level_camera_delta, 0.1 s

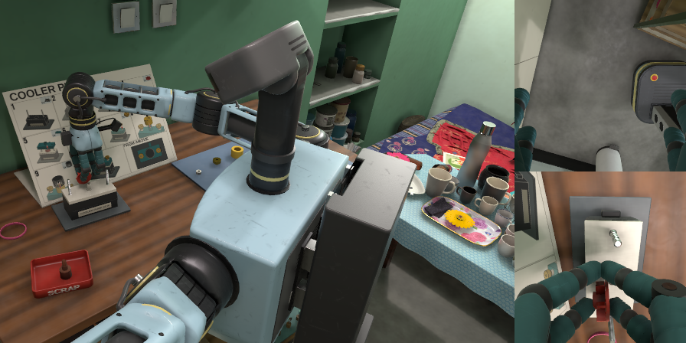R -349 698 998, 0 100 1, 61 0 -79, 0, tips 19 -5 130, 19 7 130, -19 13 131, -19 -12 131. L -400 590 313, 0 100 0, 44 0 90, 112, tips 19 66 131, 19 -66 131, -19 -66 131, -19 66 131. Base. Camera 811, 6 55 84, 99 -11 0

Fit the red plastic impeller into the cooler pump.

R500492500500500500501t500506497i500491496m500488495r500512495 L500500500 B500500500
